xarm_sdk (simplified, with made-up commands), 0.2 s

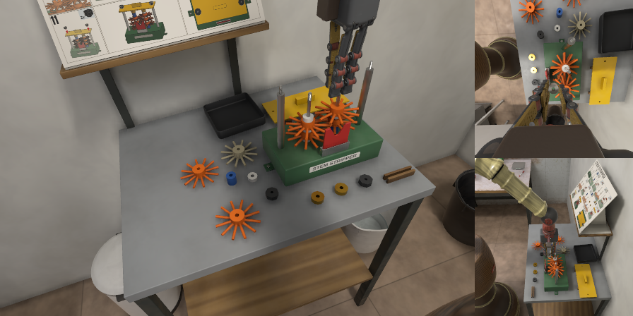R 578 -12 229, 0 0 -100, 100 7 0, 21. Base. Camera 125 263 545, 70 -9 -71, -24 -97 -11
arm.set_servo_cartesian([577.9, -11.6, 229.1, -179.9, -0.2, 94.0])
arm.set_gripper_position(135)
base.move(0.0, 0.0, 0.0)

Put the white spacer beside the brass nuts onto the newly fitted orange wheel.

arm.set_servo_cartesian([610.6, -39.8, 243.2, -180.0, 0.1, 94.0])
arm.set_gripper_position(81)
base.move(0.1, 0.0, 0.0)
